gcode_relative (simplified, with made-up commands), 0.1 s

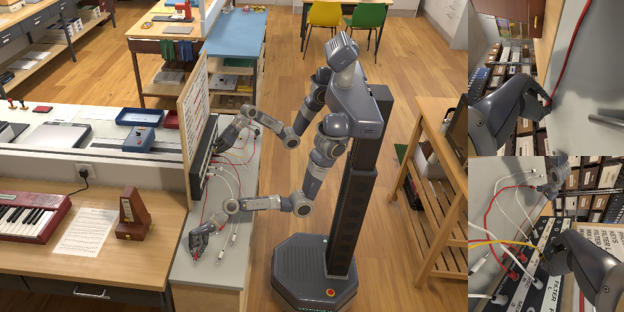R 558 -6 172, 70 -2 -71, 2 100 0, 0, tips 16 37 124, 16 58 125, 6 44 69, -10 40 62, -21 40 55. L 580 484 11, 4 71 -70, -99 -6 -13, 1, tips 11 -35 124, 16 -58 125, 6 -45 63, -10 -42 56, -22 -41 51. Base. Camera 316 1390 1222, 9 -79 -61, -99 -11 -1

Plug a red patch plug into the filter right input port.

T1 G91 G1 X2.8 Y-0.7 Z0.1 A0.0 B0.0 C0.0 S0.4
T1 M100 (middle) 0.0 0.1 -1.3
T2 G91 G1 X-0.4 Y-0.3 Z0.0 A0.0 B0.0 C0.0 S0.0
